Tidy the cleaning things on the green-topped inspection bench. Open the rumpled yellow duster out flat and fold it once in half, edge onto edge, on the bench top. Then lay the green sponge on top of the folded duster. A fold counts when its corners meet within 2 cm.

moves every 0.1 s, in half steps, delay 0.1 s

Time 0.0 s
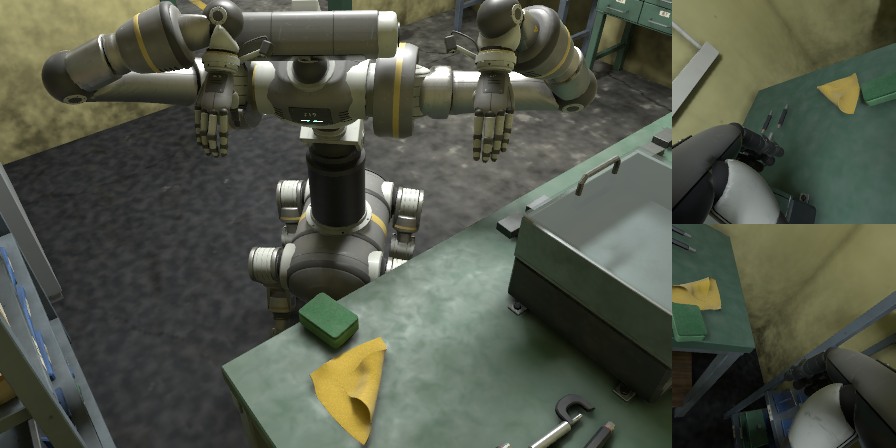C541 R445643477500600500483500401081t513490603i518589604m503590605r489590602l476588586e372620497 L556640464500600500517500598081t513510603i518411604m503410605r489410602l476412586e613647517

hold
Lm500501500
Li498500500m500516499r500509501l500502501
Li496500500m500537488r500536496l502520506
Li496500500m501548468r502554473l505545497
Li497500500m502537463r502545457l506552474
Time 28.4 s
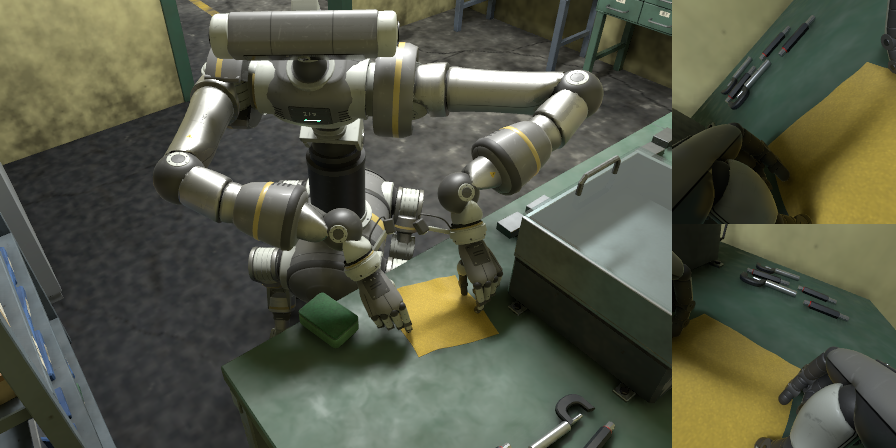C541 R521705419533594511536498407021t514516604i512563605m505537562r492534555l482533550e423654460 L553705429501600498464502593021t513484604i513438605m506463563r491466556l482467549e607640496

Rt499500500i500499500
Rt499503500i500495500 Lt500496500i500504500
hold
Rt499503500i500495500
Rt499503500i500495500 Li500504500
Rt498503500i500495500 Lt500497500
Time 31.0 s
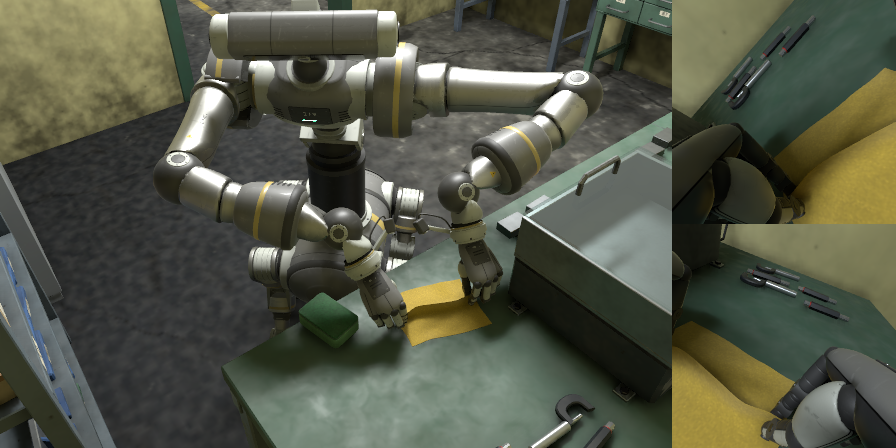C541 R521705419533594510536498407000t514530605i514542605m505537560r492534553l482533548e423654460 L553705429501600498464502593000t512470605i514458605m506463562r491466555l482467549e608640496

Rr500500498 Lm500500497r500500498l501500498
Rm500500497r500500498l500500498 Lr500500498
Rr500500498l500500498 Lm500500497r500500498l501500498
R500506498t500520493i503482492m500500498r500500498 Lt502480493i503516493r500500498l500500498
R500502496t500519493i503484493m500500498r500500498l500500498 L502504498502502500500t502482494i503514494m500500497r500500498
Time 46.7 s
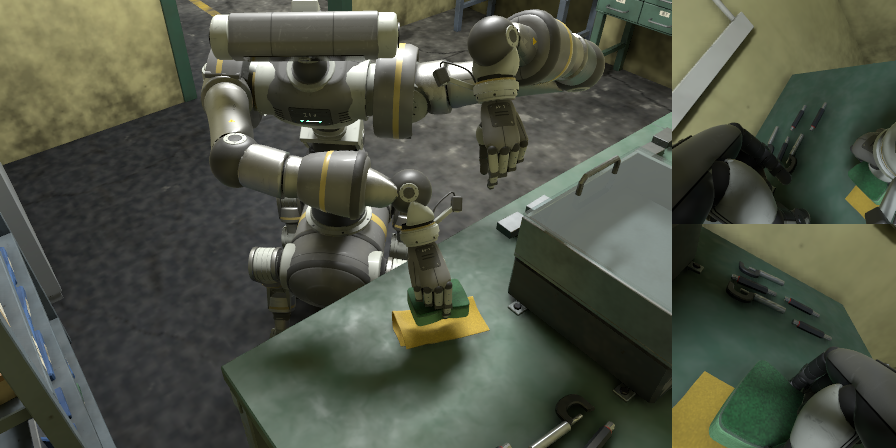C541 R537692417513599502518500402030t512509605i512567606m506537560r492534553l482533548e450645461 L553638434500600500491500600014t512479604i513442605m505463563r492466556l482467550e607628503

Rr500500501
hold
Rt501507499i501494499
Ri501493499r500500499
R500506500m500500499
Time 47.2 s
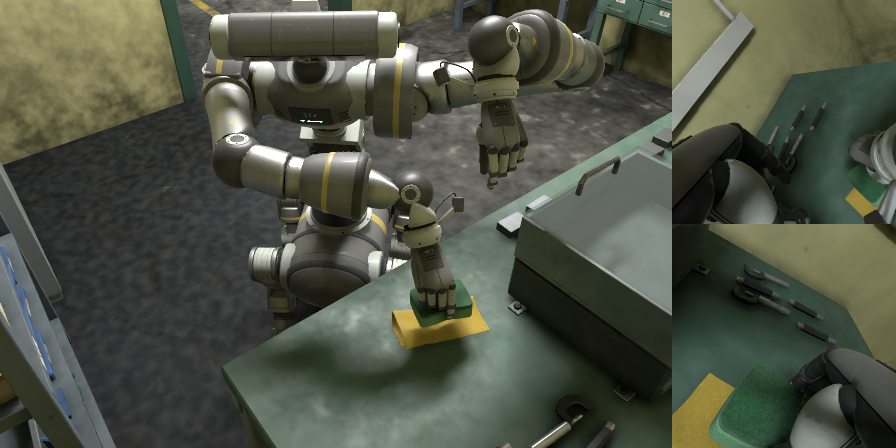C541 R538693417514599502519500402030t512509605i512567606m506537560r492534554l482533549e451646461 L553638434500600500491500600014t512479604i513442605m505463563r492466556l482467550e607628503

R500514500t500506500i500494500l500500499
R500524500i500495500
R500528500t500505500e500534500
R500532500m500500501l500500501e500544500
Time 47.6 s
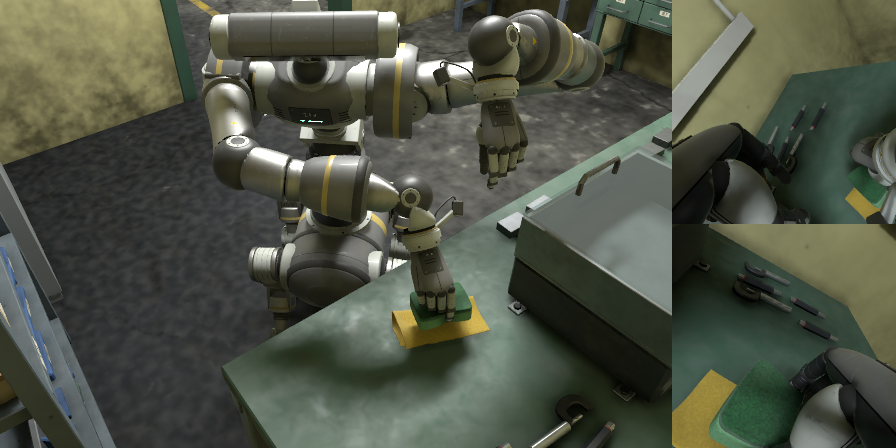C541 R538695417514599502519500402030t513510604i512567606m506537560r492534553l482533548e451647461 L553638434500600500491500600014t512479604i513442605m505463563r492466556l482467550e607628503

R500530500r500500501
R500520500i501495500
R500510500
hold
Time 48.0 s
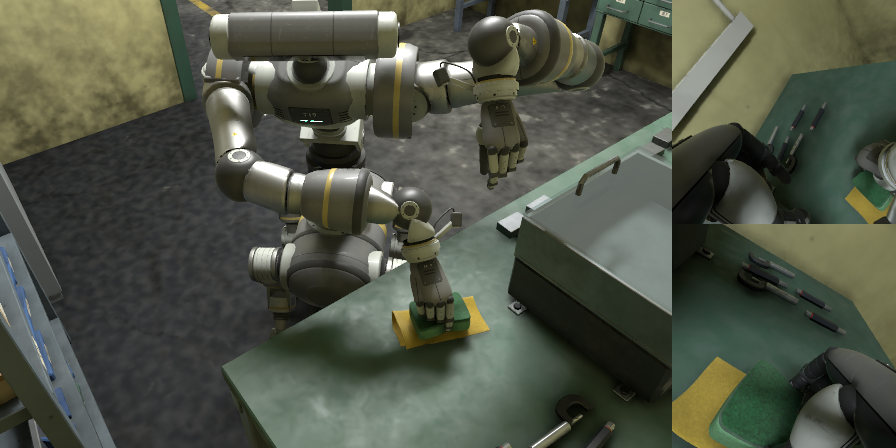C541 R538701417514599502519500402030t513509605i512567606m506537560r492534554l482533549e451654461 L553638434500600500491500600014t512479604i513442605m505463563r492466556l482467550e607628503

R500502500
Rt500507500i500493499
Rt500512499i500488498r500500499l501500499
Rt500511499i500489498m500500499
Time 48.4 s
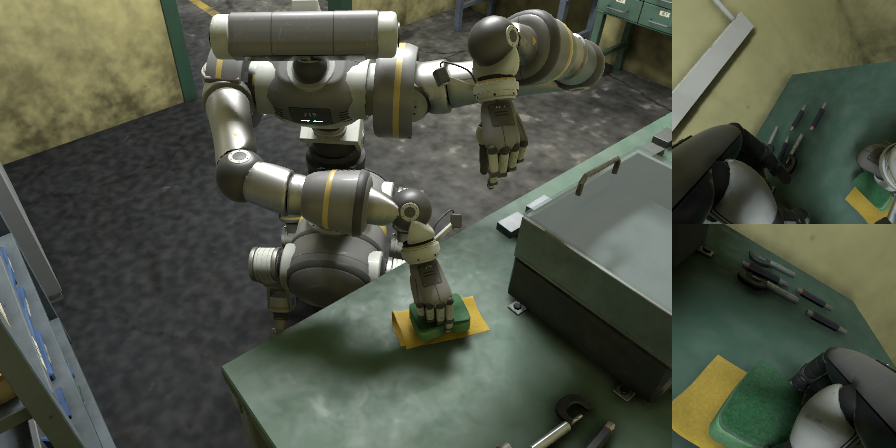C541 R538702417514599502519500402030t513510605i512567606m506537561r492534554l482533549e451654461 L553638434500600500491500600014t512479604i513442605m505463563r492466556l482467550e607628503

Rt500502501i500500501m499500500r499500500l501500500
Rt500488501i500514501m500500501r500500501l500500501
Rt500483500i501519500m500500502r500500502
Rt500485498i501516498m500500502l500500501
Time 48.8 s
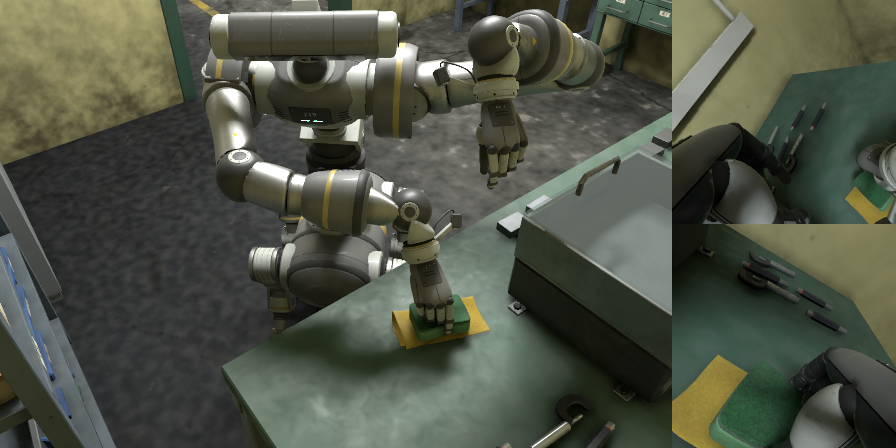C541 R538702417514599502519500402039t512504606i512574606m505537561r492534554l482533549e451654461 L553638434500600500491500600014t512479604i513442605m505463563r492466556l482467550e607628503

Rt500491498
Rt500497499i500501499l500499501
hold
Rt500501501
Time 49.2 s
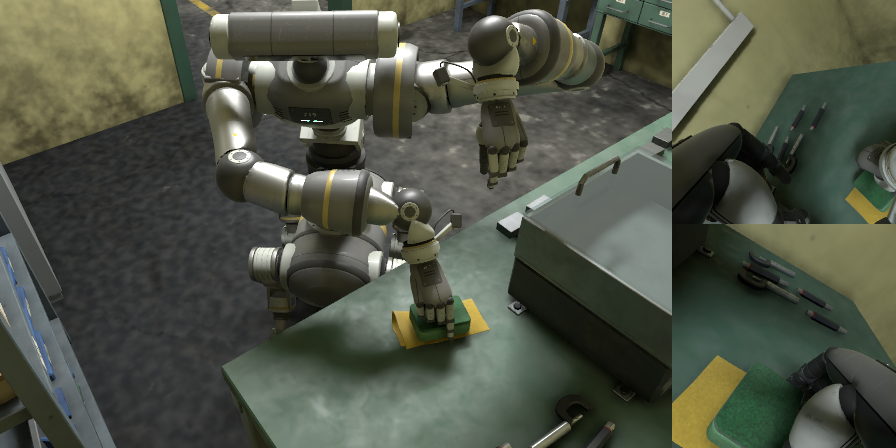C541 R538702417514599502519500402055t512493604i513584606m505537562r492534555l482533550e451654461 L553638434500600500491500600014t512479604i513442605m505463563r492466556l482467550e607628503

hold
hold
Ri500503499
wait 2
R500496500
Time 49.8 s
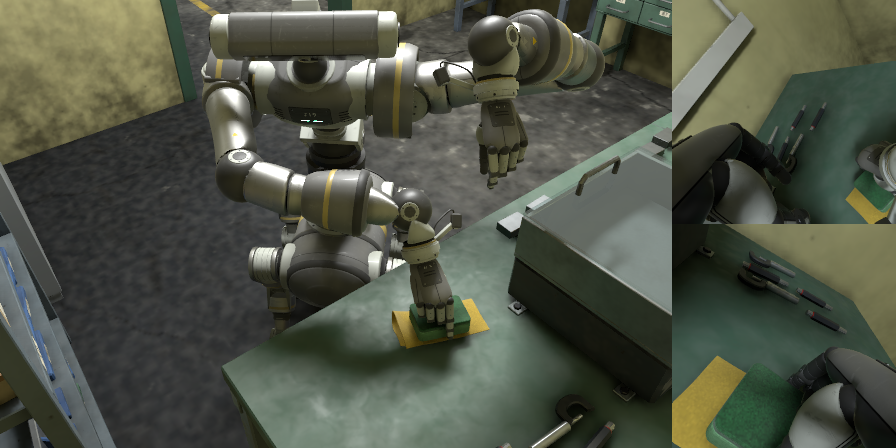C541 R538702417514599502519500402052t512494605i513581606m505537562r492534555l482532550e451654461 L553638434500600500491500600014t512479604i513442605m505463563r492466556l482467550e607628503

R500486500
R500470500
R498454500
R494442500
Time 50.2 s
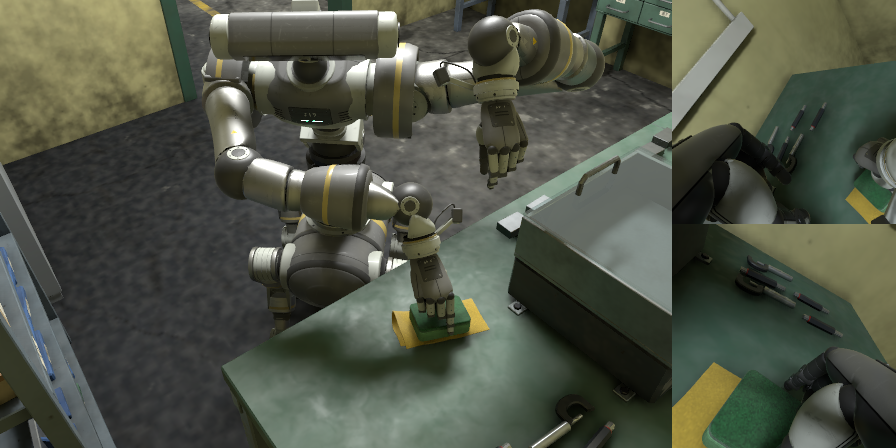C541 R538697417514599502519499402052t512494605i513581606m505537562r492534555l482532550e451652461 L553638434500600500491500600014t512479604i513442605m505463563r492466556l482467550e607628503

R482434503
R466428506
R451422510
R443422512e442438502
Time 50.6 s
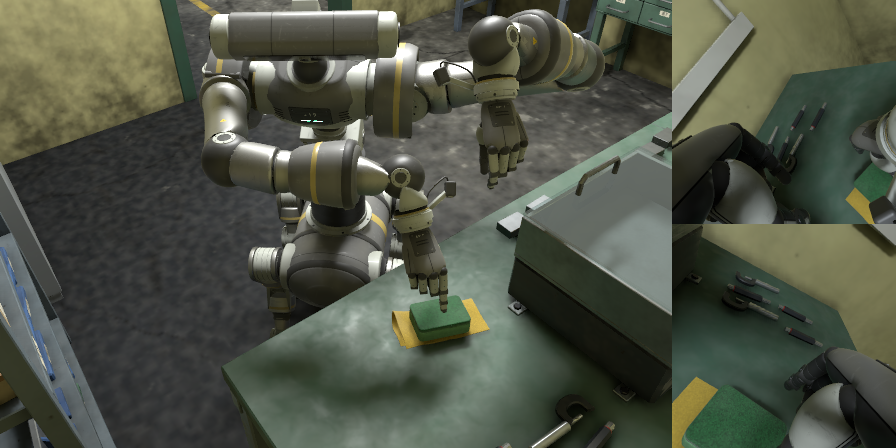C541 R533683418514599502519499402052t512494605i513581606m505537562r492534555l482532550e446645461 L553638434500600500491500600014t512479604i513442605m505463563r492466556l482467550e607628503

R443424514e442436506
R449434512e451438510
R462454507e465450511
R478472504e480470507
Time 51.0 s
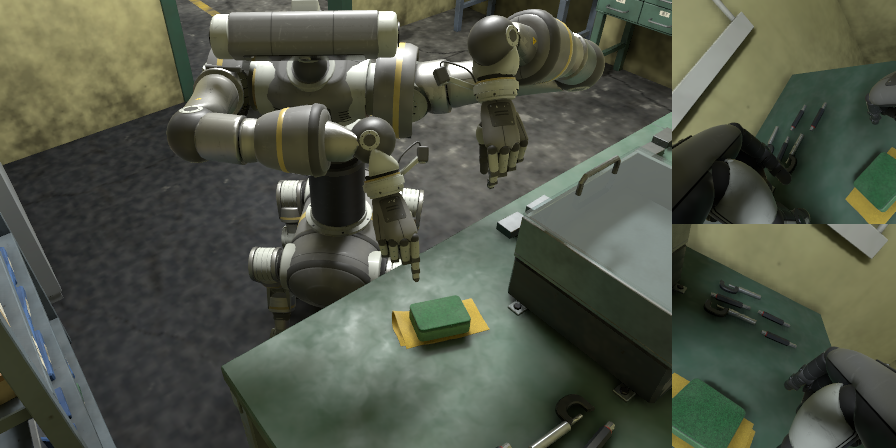C541 R521667421514599502519499402052t512494605i513581606m505537562r492534555l482532550e434632462 L553638434500600500491500600014t512479604i513442605m505463563r492466556l482467550e607628503

Re492490505
R498498500
hold
hold
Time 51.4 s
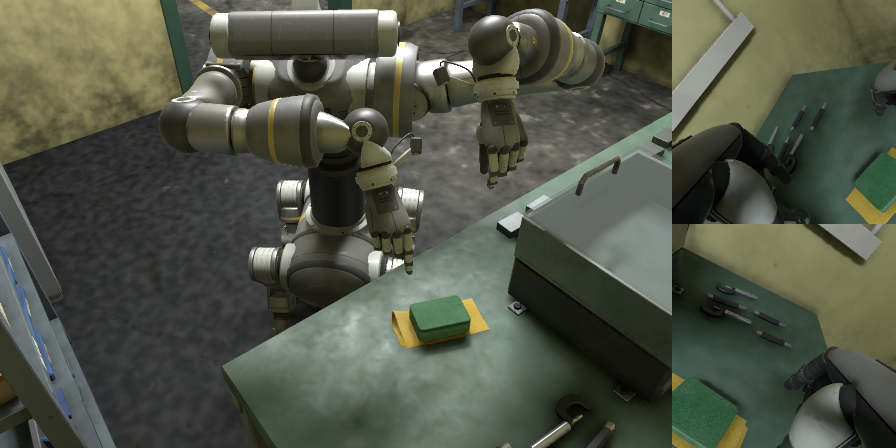C541 R519665421514599502519499402053t512494605i513582606m505537562r492534555l482532550e431628463 L553638434500600500491500600014t512479604i513442605m505463563r492466556l482467550e607628503

hold
hold
hold
hold
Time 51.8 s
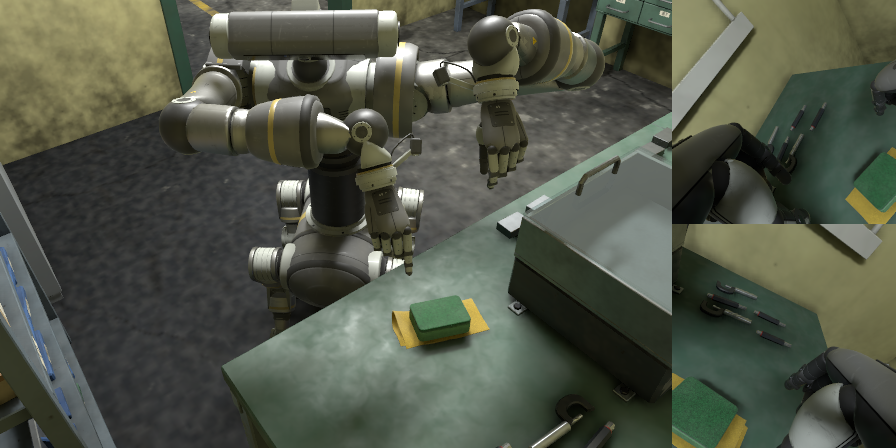C541 R519665421514599502519499402053t512494605i513582606m505537562r492534555l482532550e431628463 L553638434500600500491500600014t512479604i513442605m505463563r492466556l482467550e607628503

hold
hold
hold
hold
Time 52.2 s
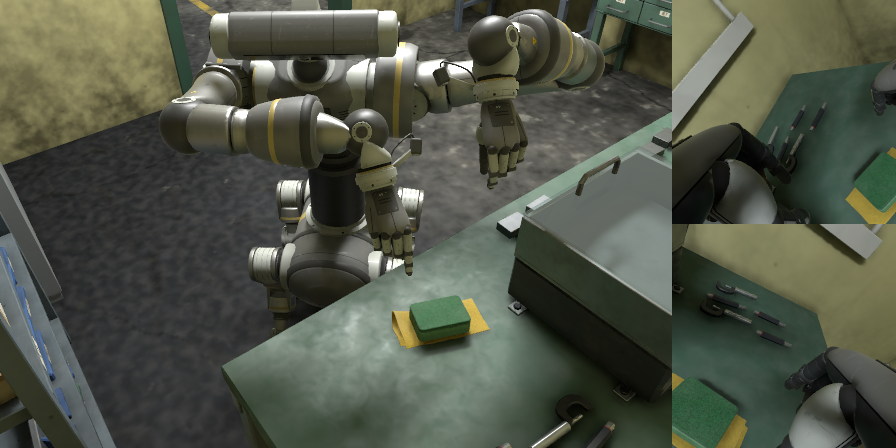C541 R519665421514599502519499402053t512494605i513582606m505537562r492534555l482532550e431628463 L553638434500600500491500600014t512479604i513442605m505463563r492466556l482467550e607628503

done
